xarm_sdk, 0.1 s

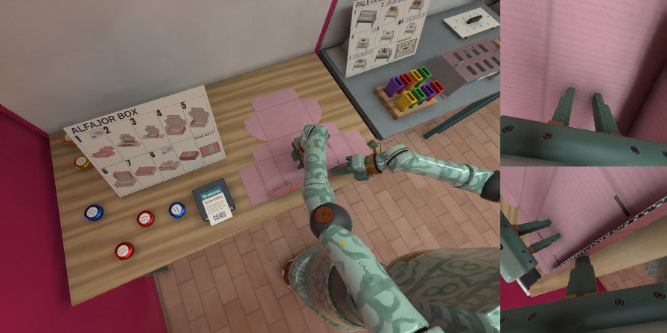R 463 5 864, 29 53 -80, -39 -69 -61, 0. L 564 94 815, 1 0 -100, -100 3 -1, 29. Base. Camera 334 426 1636, 32 -17 -93, -38 -92 3
right.set_servo_cartesian([463.0, 4.7, 864.0, -142.7, 0.1, -29.3])
right.set_gripper_position(0)
left.set_servo_cartesian([564.0, 94.1, 814.9, -179.7, 0.1, -92.0])
left.set_gripper_position(225)
base.move(0.0, 0.0, 0.0)

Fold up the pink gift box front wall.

right.set_servo_cartesian([487.7, 6.3, 856.0, -146.6, 0.0, -26.8])
right.set_gripper_position(2)
left.set_servo_cartesian([561.3, 93.7, 807.4, -179.9, -0.1, -91.9])
left.set_gripper_position(229)
base.move(-0.1, 0.1, 0.0)
